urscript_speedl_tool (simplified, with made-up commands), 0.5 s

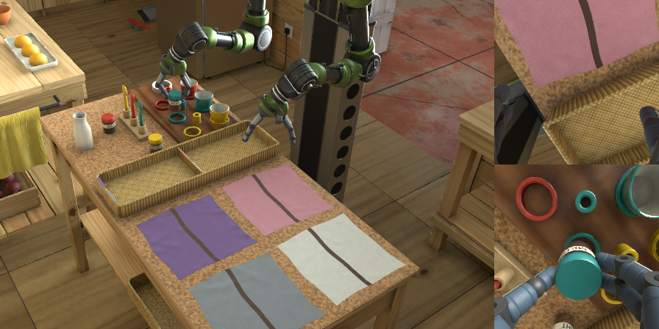R -217 1066 1751, -1 100 0, 100 1 0, 37, tips 0 -27 145, 12 27 147, -12 27 146. L 107 1057 1495, -5 100 -2, -100 -5 -8, 126, tips 0 75 145, 12 -74 147, -12 -74 147. Base. Camera 1183, 2 61 79, 100 -3 0

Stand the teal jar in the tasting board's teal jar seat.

right: speedl(in_tool([-0.012, 0.010, 0.031, 0.00, 0.00, 0.00]), a=5)
right: rq_move(211)
right: set_thumb([0.000, 0.000, 0.000])
right: set_index([0.000, 0.000, 0.000])
right: set_middle([0.000, 0.000, 0.000])
left: speedl(in_tool([0.000, 0.000, 0.000, 0.00, 0.00, 0.00]), a=5)
left: rq_move(0)
left: set_thumb([0.000, 0.000, 0.000])
left: set_index([0.000, 0.000, 0.000])
left: set_middle([0.000, 0.000, 0.000])
set_base([0.000, 0.000, 0.000])
